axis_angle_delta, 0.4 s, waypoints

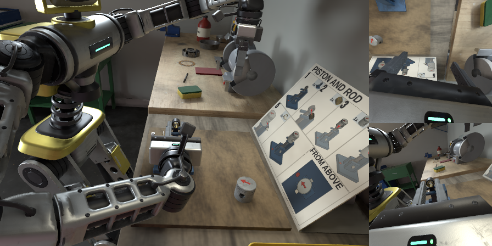R 343 -84 142, -22 97 0, 97 22 0, 23. L 479 141 254, 0 0 -100, 0 100 0, 110. Base. Camera 446 -571 471, -14 83 -53, 98 21 7

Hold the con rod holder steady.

right position: 0.2 -0.8 0.0
base: 0.0 0.0 0.0
